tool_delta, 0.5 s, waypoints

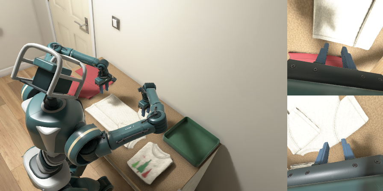R 99 989 917, -1 100 0, 68 0 73, 34. L -186 993 1109, 0 100 -1, -68 -1 -74, 34. Base. Camera 1097, 6 67 74, 100 -9 0

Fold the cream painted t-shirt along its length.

R527600531500500499500 L501435530501500499500
